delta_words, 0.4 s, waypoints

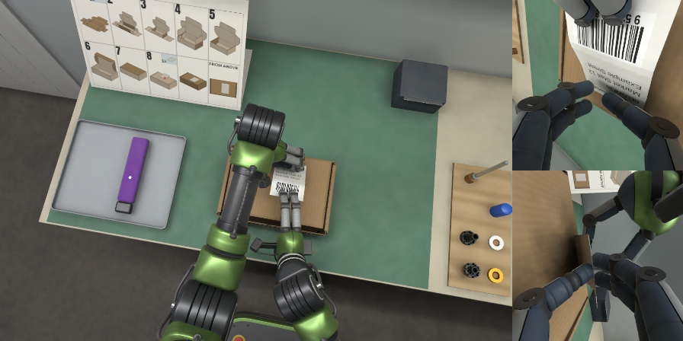R 76 862 169, -2 16 99, 7 -98 17, 0, tips 0 -12 143, 12 2 145, -12 2 145. L 91 886 250, 60 80 -5, -80 60 6, 9, tips 0 13 146, 12 -12 147, -12 -13 147. Base. Camera 1760, 1 97 26, 100 -1 0

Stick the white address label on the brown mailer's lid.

R right 1 down 2 away 6t500506498i500496498m500496498 L down 20 near 1 tipaway 0 open 1t500500500i500500500m500500500 B500500500
